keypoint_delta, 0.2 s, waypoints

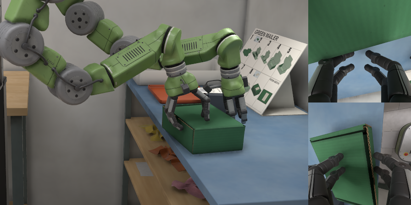R 132 453 1445, 34 94 6, -92 34 -17, 65, tips 19 -43 147, 18 38 147, -18 42 147, -18 -43 147. L 287 477 1568, 23 96 15, -7 -13 99, 24, tips 18 20 147, 18 -20 147, -18 -20 147, -18 19 146. Base. Camera 531, 1 27 96, 100 -5 0

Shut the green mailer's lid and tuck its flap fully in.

R498500501507496500499501499t500500500i500504500m500496500r500500500 L488514543521483525514494536t500500500i500500500m500500500r500500500 B500500500
